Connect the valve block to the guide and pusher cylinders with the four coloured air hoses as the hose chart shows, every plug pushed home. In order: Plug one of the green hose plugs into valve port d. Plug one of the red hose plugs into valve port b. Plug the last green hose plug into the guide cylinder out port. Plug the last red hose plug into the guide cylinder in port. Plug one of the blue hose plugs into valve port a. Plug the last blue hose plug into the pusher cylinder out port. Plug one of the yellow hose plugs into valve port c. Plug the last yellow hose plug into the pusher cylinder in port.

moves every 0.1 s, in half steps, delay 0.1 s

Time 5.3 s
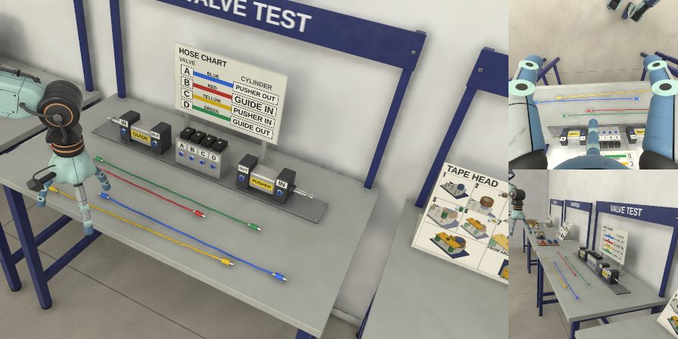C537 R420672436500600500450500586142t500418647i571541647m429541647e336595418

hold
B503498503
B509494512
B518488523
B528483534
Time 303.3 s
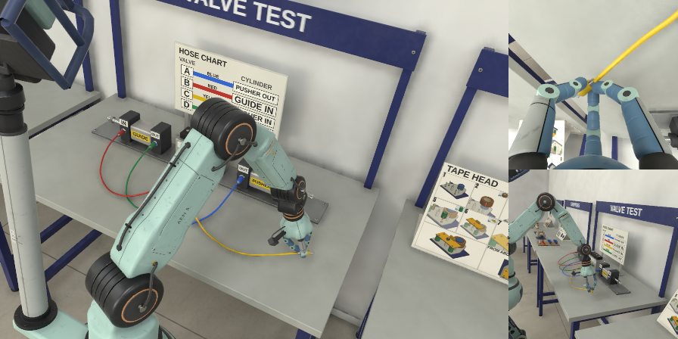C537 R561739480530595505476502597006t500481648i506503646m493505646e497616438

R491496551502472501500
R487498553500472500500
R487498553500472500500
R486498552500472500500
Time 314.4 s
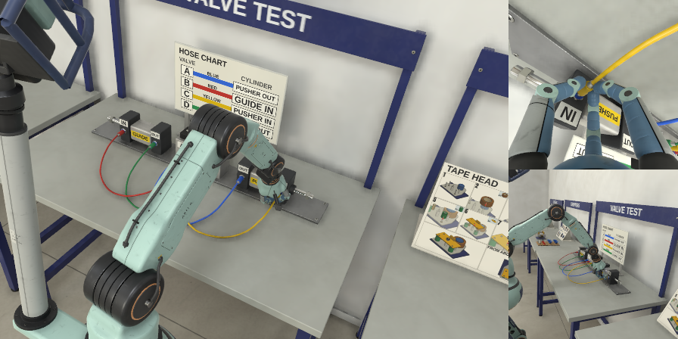C537 R543742537520589541405507531009t500480649i506505646m493505646e494629456

Rt500518495i489490492m512492493
Rt500523490i488487490m513490491
Rt500527485i488486489m513489490
Rt500527485i489484489m510490492
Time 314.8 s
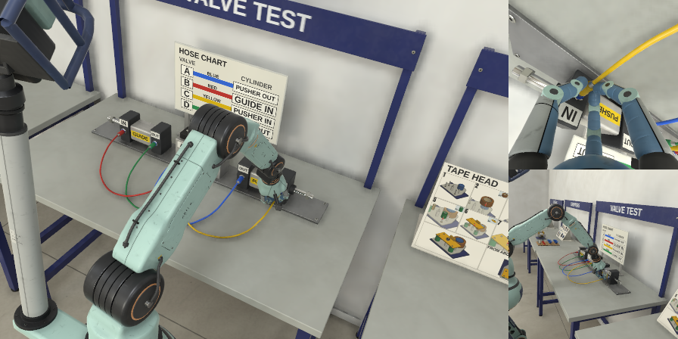C537 R543742536520589541405507532007t500482650i505505646m493506647e494629456

R499502502
hold
hold
R499500502497500500500
R499500502496500502500
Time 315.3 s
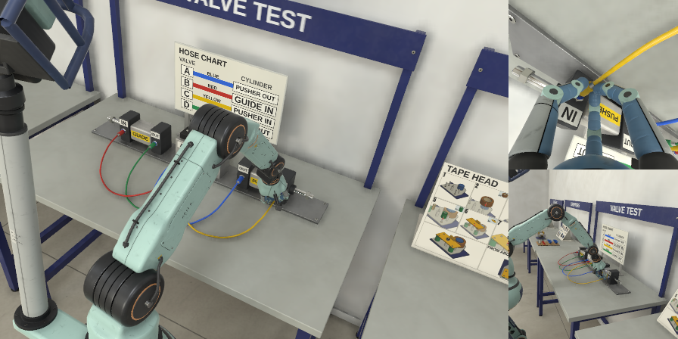C537 R544742536520589541405507532007t500483649i505506646m493507647e494629457

R499500502495500504500
R499498502492500504500
R499496502492498504500
R500496503491498506500
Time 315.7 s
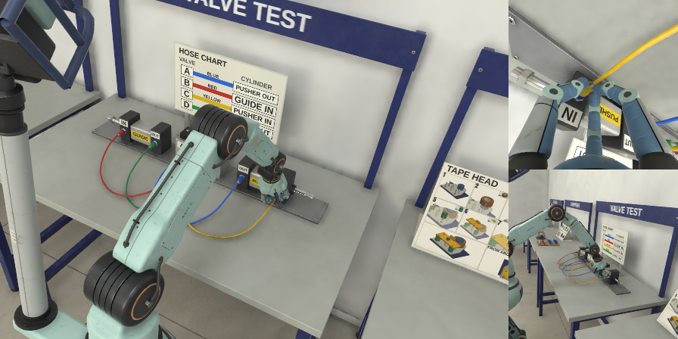C537 R543742537518591536405506531007t500483649i504506646m492507647e494630457

R502496504492500504500
R502498504493500502500
R504498508496500502500
R504498511
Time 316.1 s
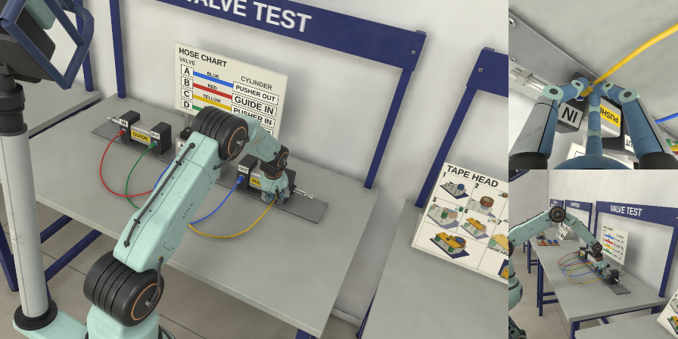C537 R544741537516594531405506531007t500484649i504506646m493507647e495632458

R504500511
R504500511t500506497i499494498m505493497
R504500511t500510494i498491496m507489494
R504500511t500513491i496487494m510485491
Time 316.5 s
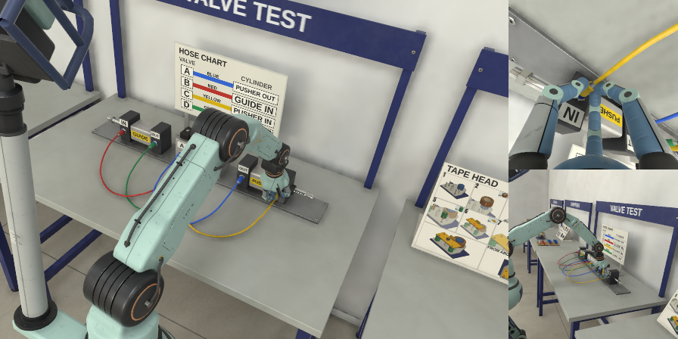C537 R544741538515594530405505531008t500483649i506507646m493507646e495633459

Rt500518489i493484491m510483489
Rt500524486i490483490m509481489
Rt500525486m509481489
hold
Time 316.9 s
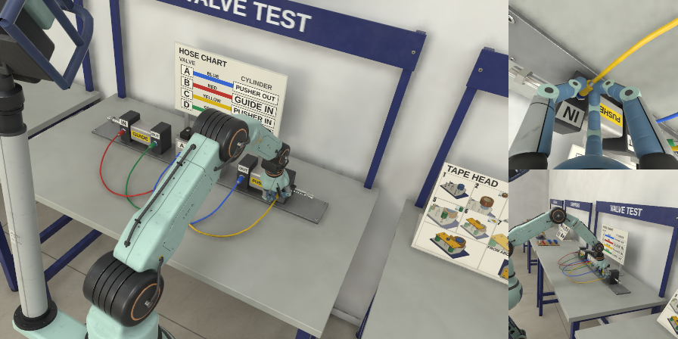C537 R544741538515594530405505531007t500481648i507504645m495505645e495633459

hold
R506498509
R507498510
R508500513
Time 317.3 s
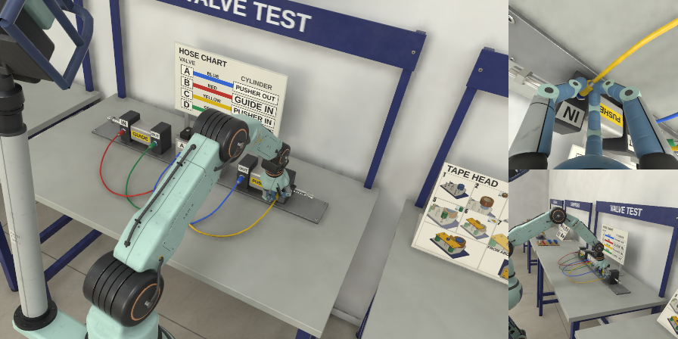C537 R544741538515594530405505531007t500481648i507504645m495505645e496634459

R508500516
R510500517
R510500517
R506500515
